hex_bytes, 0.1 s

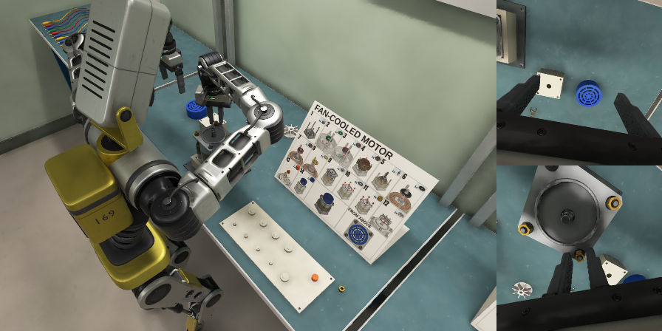R -110 685 849, 0 100 0, -99 0 14, 21. L -272 637 1005, 0 100 0, -64 1 77, 110. Base. Camera 863, 0 73 68, 100 0 0

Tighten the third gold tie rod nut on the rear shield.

800800800800800800CE6800800800800800800000800800800
